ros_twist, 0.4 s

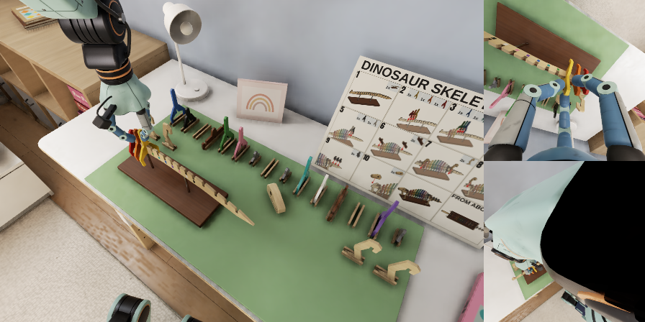R 416 90 165, 0 -1 -100, 37 93 -1, 19, tips 0 -8 147, 19 11 147, -19 12 147. Base. Camera 69 -253 600, 60 18 -78, 29 -96 0

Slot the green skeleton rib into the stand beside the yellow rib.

twist: {linear: {x: 0.029, y: -0.031, z: 0.114}, angular: {x: 0.00, y: 0.00, z: 0.00}}
gripper: {position: 0.019}
thumb: {thumb_x: 0.000, thumb_y: 0.000, thumb_z: 0.000}
index: {index_x: 0.000, index_y: 0.000, index_z: 0.000}
middle: {middle_x: 0.000, middle_y: 0.000, middle_z: 0.000}
cmd_vel: {linear: {x: 0.000, y: 0.000}, angular: {z: 0.000}}
